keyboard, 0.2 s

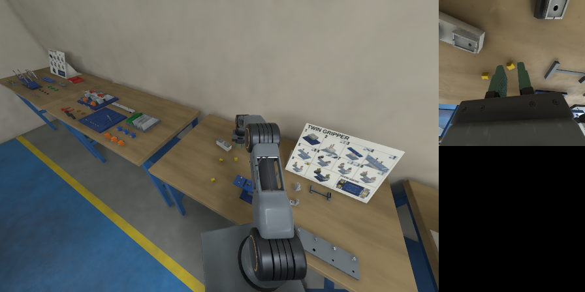R 126 664 647, 0 100 0, 99 0 -17, 23. Base. Head -10 46. Camera 763, 0 72 69, 100 0 0

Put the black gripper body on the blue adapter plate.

> a12 f9 w33 q1
